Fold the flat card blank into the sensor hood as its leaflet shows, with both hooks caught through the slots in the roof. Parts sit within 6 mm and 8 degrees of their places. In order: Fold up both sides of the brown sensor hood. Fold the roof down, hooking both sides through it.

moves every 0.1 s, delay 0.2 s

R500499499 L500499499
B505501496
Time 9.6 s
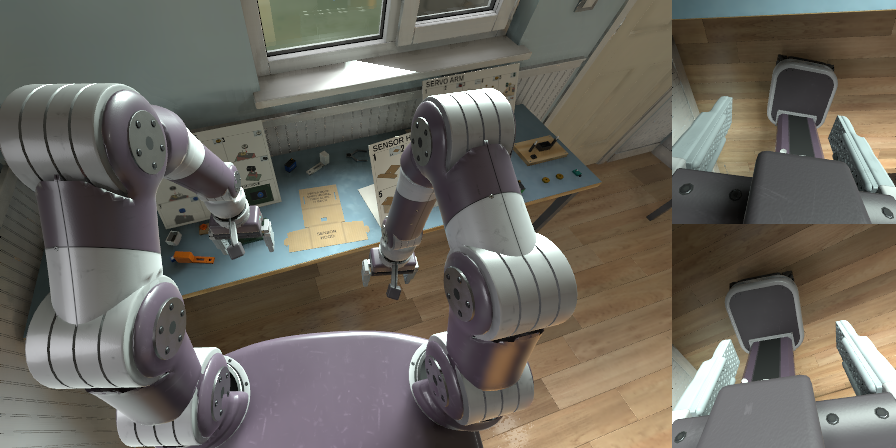C557 R534685326500600499600500508094e537559315 L453660335500600499600500508094e453545296

B517502486
B531504474
B542505464
B547506460
B545506462
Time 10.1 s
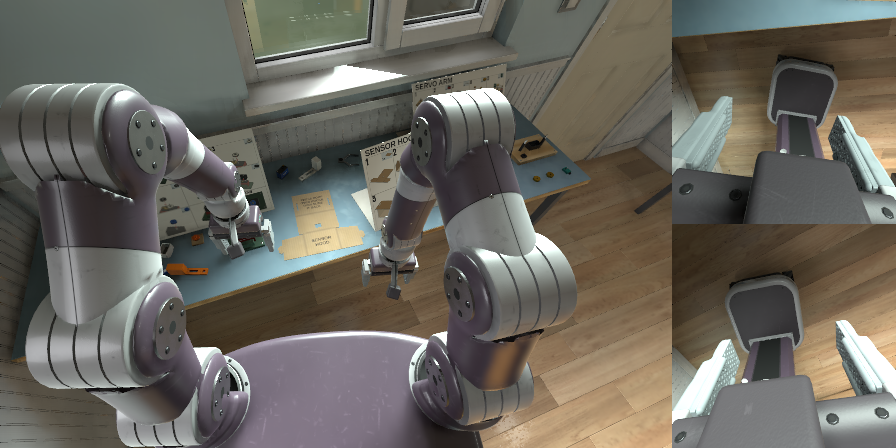C557 R534684327500600500600500508094e537559317 L453660336500600500600500508094e453545299

B535505470
B521502482
hold
hold
hold
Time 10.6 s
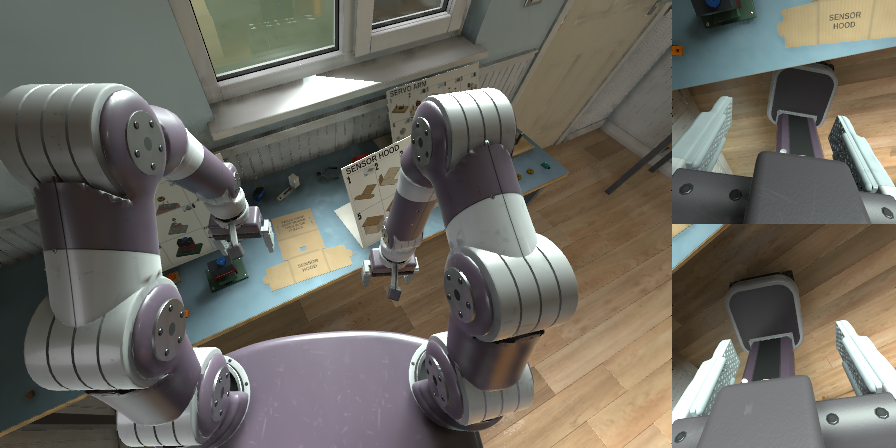C558 R534685324500600499600500508094e537558312 L453660333500600499600500508094e454545293

hold
hold
hold
hold
hold
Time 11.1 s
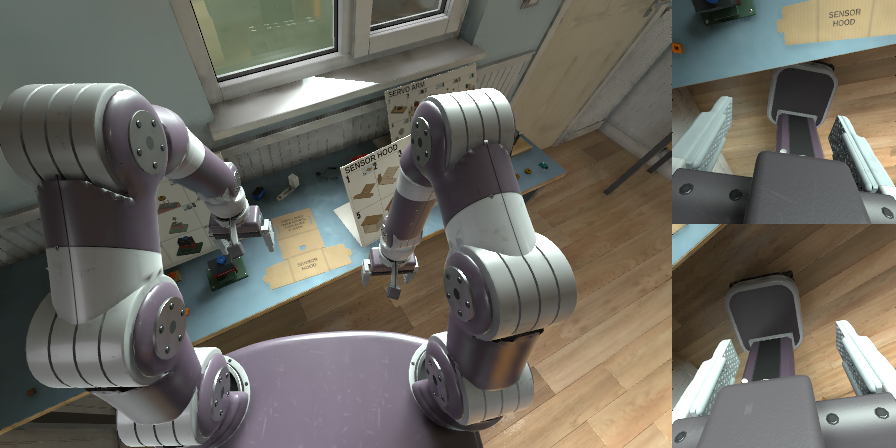C557 R534685326500600499600500508094e537559314 L453661335501600499600500508094e453545296

R498502502500496500500 L499503499501499499471
R494507510500490500500 L497509503501498498460
R490513518500482500500 L495518508501497496460
R486517525500474500500 L493525510502496493460
R483522530501468500500 L491531512503495492463
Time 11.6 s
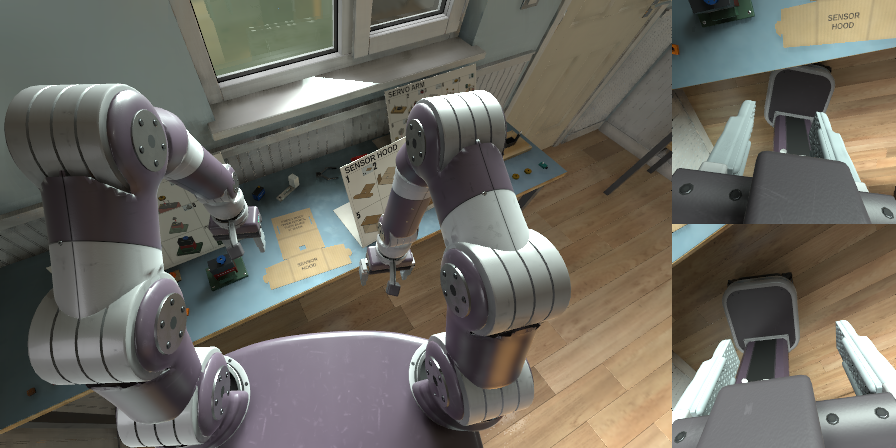C557 R530689332500600499596500527094e535562318 L452666337505600500599495512023e451548300

R481525533501464500500 L490535512504494491500
R480527535501462500500 L490537512504493491500
R480527536501461501500 L489538513503493491500
R481528535501461501500 L490539513503494490500
R481529534501461500500 L491540513503494490500
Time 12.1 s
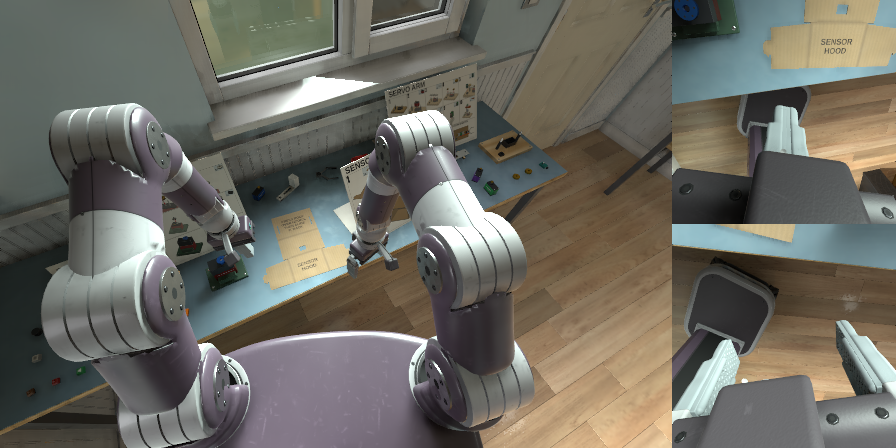C557 R521702348500600499562501578094e528578328 L447684344520598506595479521000e441565312

R482530533501460500500 L491541513503494491500
R483529532501461501500 L491541512503494491500
R485529528502464501500 L493540510502495492500
R487527523502468500500 L494538509502496494500
R492524515501474500500 L497533505502497496500
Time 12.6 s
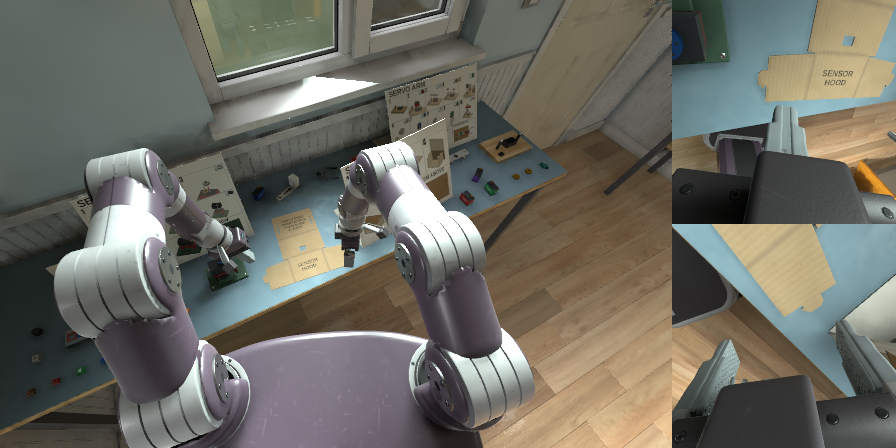C557 R511718365500600499495501600094e523600335 L442707351536592512587462530000e430589318

R496520508501481501500 L499527502502498498500
R499514503501490501500 L500519500
R501508500501496500500 L500511500
R501503499 L501505500
L501501499500500500500
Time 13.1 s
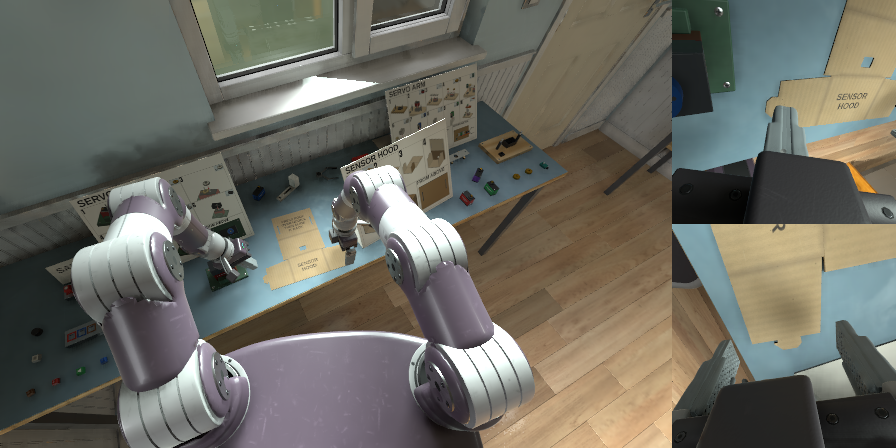C557 R508728370500600499465501594094e522612336 L441720353540591515585458532000e427603320

hold
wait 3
L501498499
R502498499 L502497499
hold
L501499499
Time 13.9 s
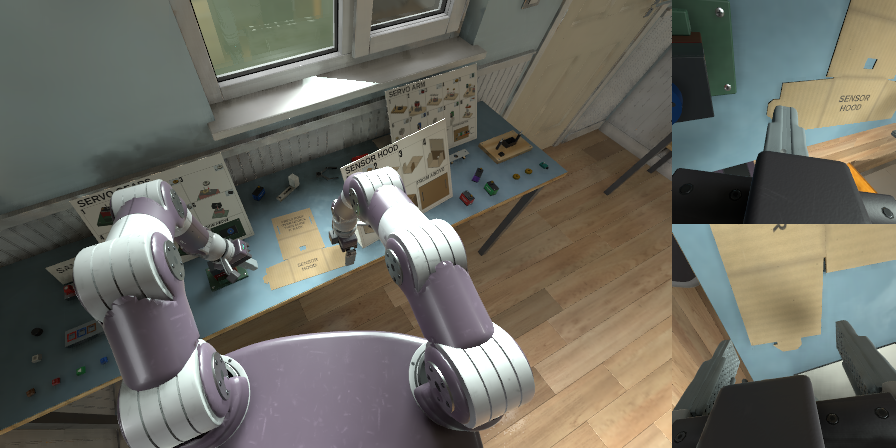C557 R508729370500600500465500594094e522612336 L441721353540591515585458532000e427603320

hold
hold
R498503499
R496508499 L501499500
R498512500
R500513500 L501498501
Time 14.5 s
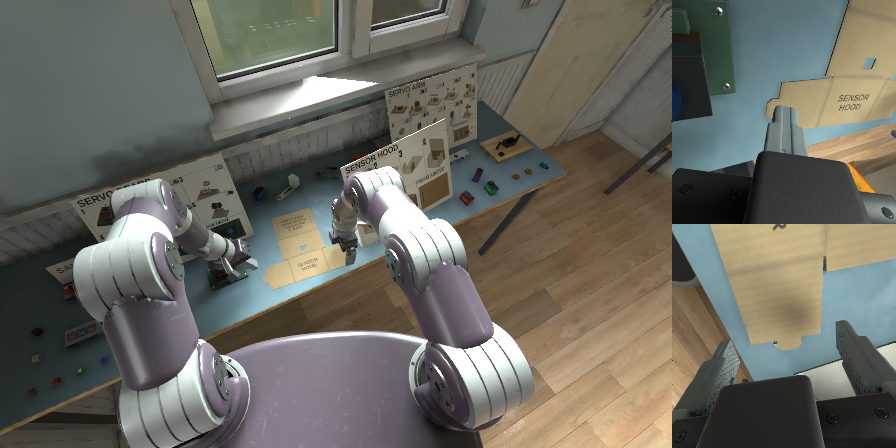C557 R508730370500600500465500594094e521614336 L441721353540591515585458532000e427603320

R501512499 L502498501
R501510499 L502498501
R501508499
R500505499 L501499500
hold
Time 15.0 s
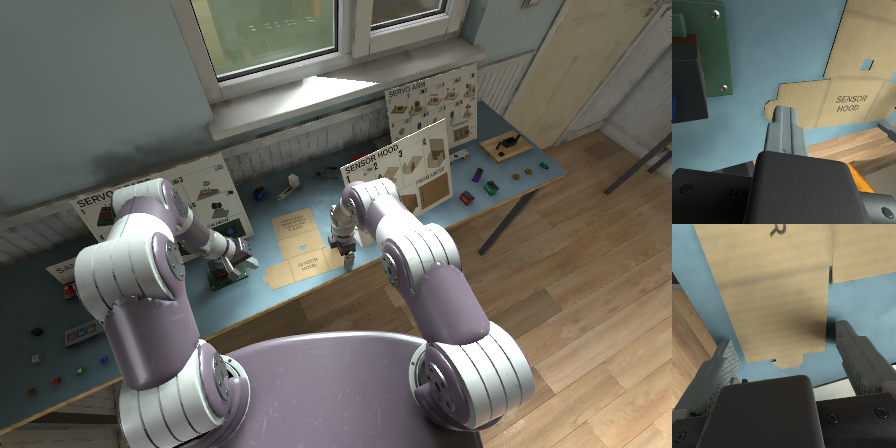C557 R508736370500600500465500594094e521620335 L442720354540591515585458532000e428603320

R500504499
hold
L500499500
R500503499
R500501499
R500499499
hold
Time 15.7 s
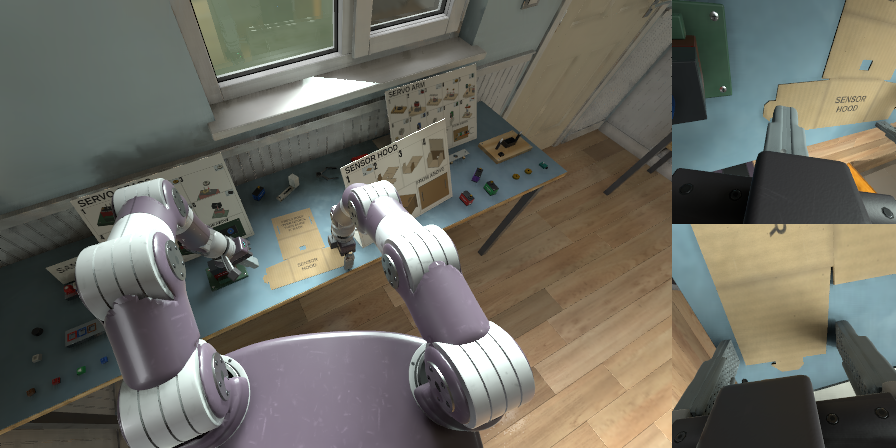C557 R507736371500600499465501594094e521621336 L442720355540591515585458532000e428604321

hold
hold
hold
R501499499500500500460
R501499499500500500460
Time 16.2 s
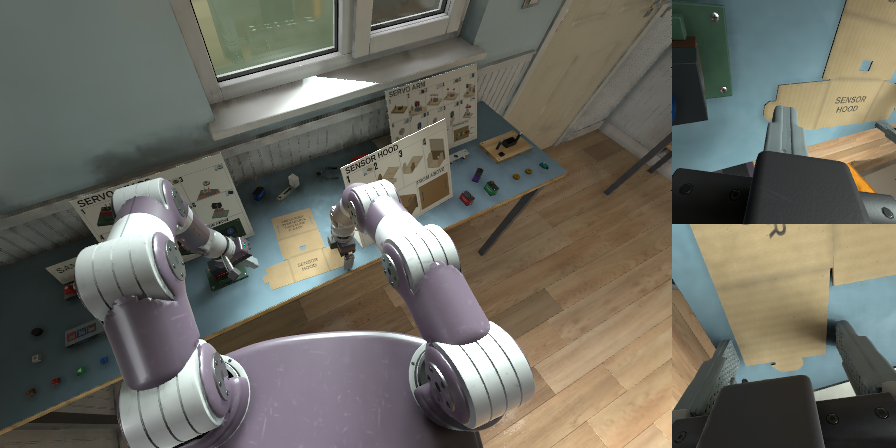C557 R507736370500600500465500594094e521620335 L442720354540591515585458532000e428603321

R501499499501500501460
R501499499501500501490
R501497499500500501490
R501492500499500502490
R501486500498499504500 L503500497500499500500
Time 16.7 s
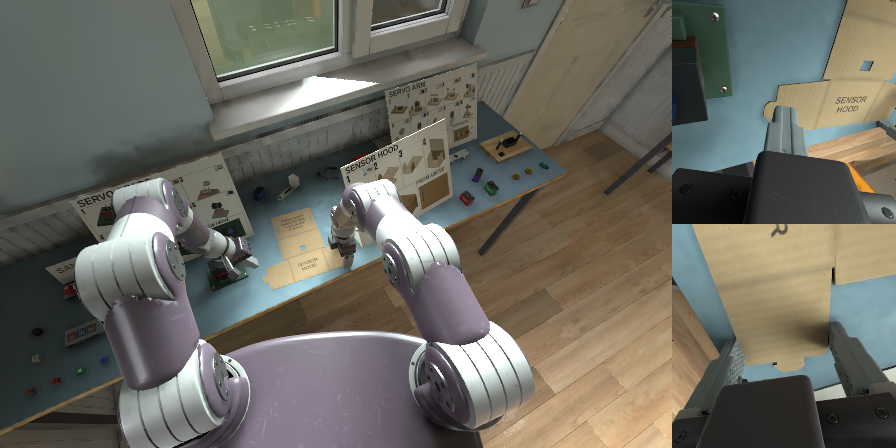C557 R508736370499600500465500594082e522620336 L442720354540591515585458532000e428603321

R503481499497498506500 L506501494500498500500
R505480499497497506500 L509503490500496500500
R506483498498495506500 L511505486500494500500
R506490499499494504500 L511505486500494500500
R504495499499495501500 L510504488500496500500
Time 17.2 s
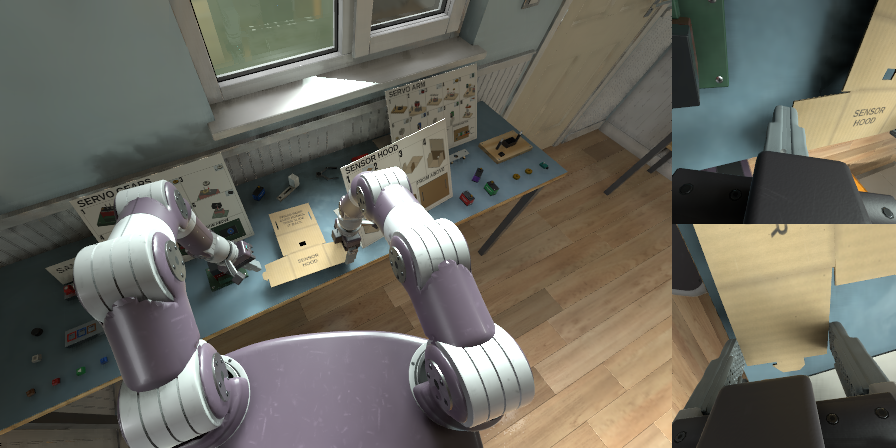C557 R509727370490599496460500592082e526611337 L445722351539591517583458537000e430604319

R503498499500497500500 L507502492500497500500
hold
hold
hold
L504508501
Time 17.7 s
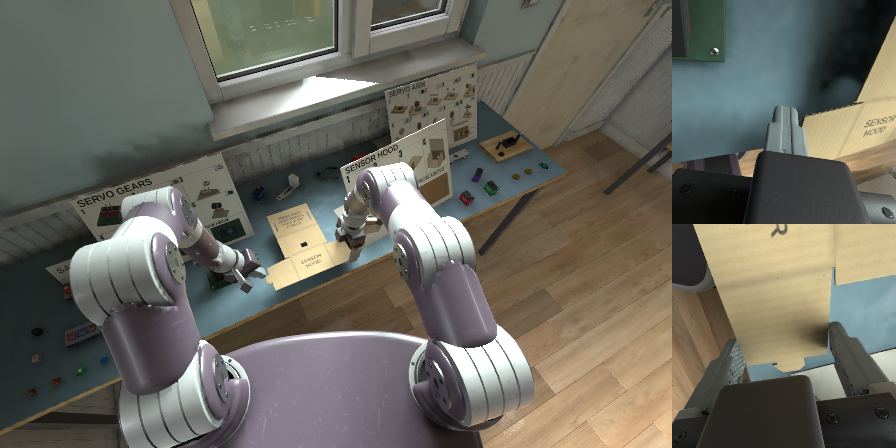C557 R510726370489599495455500589082e527610338 L448723348538591519581458541000e432604317

R500499499 L508517502
R500500499 L509521503
R500501500500500499500 L509519503
R501503500502500496500 L506512502
R501505499504500492500
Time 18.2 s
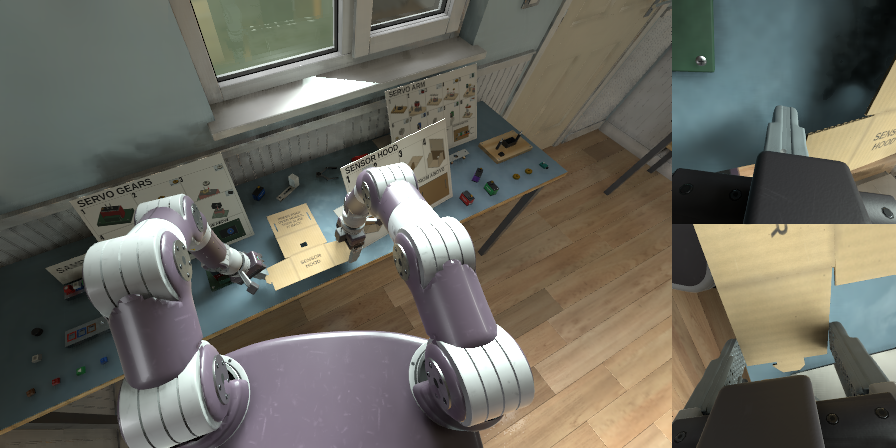C557 R510727370490599495455500589082e527611337 L451732349538591519581458541000e434613319

R500505498507501486500
R498504498509500482500
R497503498510499480500
R495501497510499479500 L502499500501500500500
R495497497511499479500
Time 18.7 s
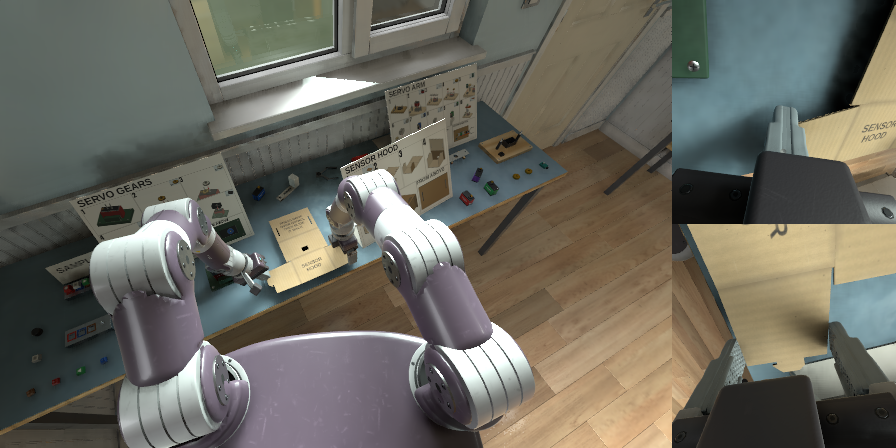C557 R510730370517598508456500590082e516614333 L451733349538591518581458541000e434614319

R494492498511499479500
R494491497510499480500
R494490497509499482500
R495492497507499488500 L503496500
R497495498504499493500 L504492501
